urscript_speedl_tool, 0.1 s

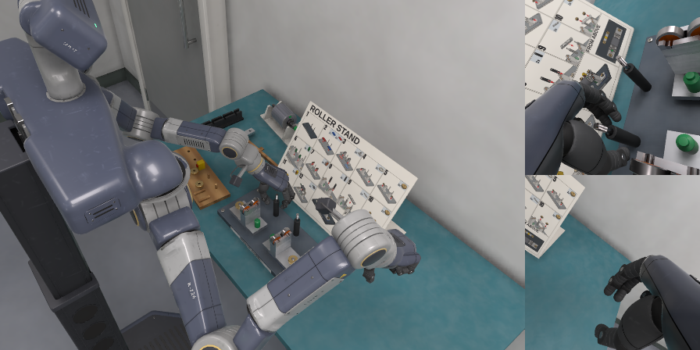R 225 762 494, 0 100 0, 79 0 61, 37, tips 15 21 124, 24 73 125, 6 73 125, -10 41 66, -22 39 60. L 39 1051 916, 5 100 2, -98 4 22, 33, tips 15 -23 125, 24 -71 125, 6 -71 125, -10 -41 60, -21 -39 55. Base. Camera 1130, 0 71 70, 100 0 0

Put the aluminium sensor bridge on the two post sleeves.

speedl(in_tool([0.000, 0.000, 0.000, 0.00, 0.00, 0.00]), a=5) # right
rq_move(156) # right
set_thumb([0.000, 0.000, 0.000]) # right
set_index([0.000, 0.000, 0.000]) # right
set_middle([0.000, 0.000, 0.000]) # right
set_ring([0.000, 0.000, 0.000]) # right
set_little([0.000, 0.000, 0.000]) # right
speedl(in_tool([0.000, -0.003, -0.016, 0.00, 0.00, 0.00]), a=5) # left
rq_move(164) # left
set_thumb([0.000, 0.000, 0.000]) # left
set_index([0.000, 0.000, 0.000]) # left
set_middle([0.000, 0.000, 0.000]) # left
set_ring([0.000, -0.008, 0.015]) # left
set_little([-0.005, -0.006, 0.021]) # left
set_base([0.000, 0.000, 0.00])
